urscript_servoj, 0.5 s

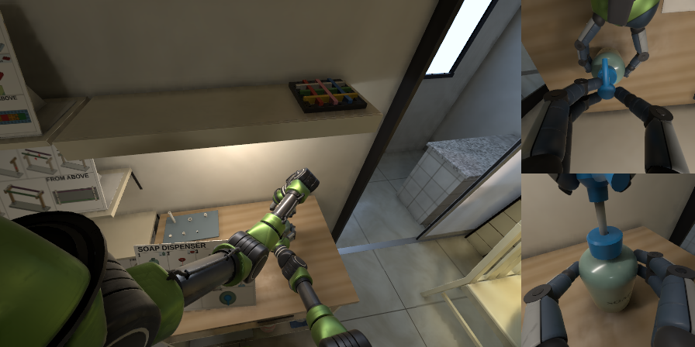R joints -34 19 42 130 -22 -35, 641 128 90, 94 16 -31, 17 -99 1, 69, tips 0 -44 145, 12 42 146, -12 43 146. L joints -15 35 60 -36 -111 -66, 645 133 187, 5 -1 -100, -28 96 -2, 15, tips 0 16 144, 12 -16 146, -12 -15 146. Torso joints 761. Base. Camera 110 30 970, 66 26 -71, 36 -93 0
servoj([-0.5950, 0.3238, 0.7401, 2.2736, -0.3781, -0.6146]) # right
rq_move(115) # right
set_thumb([0.000, -0.044, 0.145]) # right
set_index([0.012, 0.042, 0.146]) # right
set_middle([-0.012, 0.043, 0.146]) # right
servoj([-0.2637, 0.6157, 1.0486, -0.6351, -1.9443, -1.1605]) # left
rq_move(224) # left
set_thumb([0.000, 0.016, 0.144]) # left
set_index([0.012, -0.016, 0.146]) # left
set_middle([-0.012, -0.015, 0.146]) # left
set_torso([0.761])
set_base([0.000, 0.000, 0.0000])

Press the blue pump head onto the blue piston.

servoj([-0.5933, 0.3271, 0.7317, 2.2801, -0.3858, -0.6136]) # right
rq_move(144) # right
set_thumb([0.000, -0.014, 0.139]) # right
set_index([0.012, 0.019, 0.143]) # right
set_middle([-0.012, 0.020, 0.143]) # right
servoj([-0.2616, 0.6228, 1.0091, -0.6281, -1.9175, -1.1427]) # left
rq_move(254) # left
set_thumb([0.000, -0.004, 0.135]) # left
set_index([0.012, 0.004, 0.136]) # left
set_middle([-0.012, 0.002, 0.139]) # left
set_base([0.000, 0.000, -0.0001])
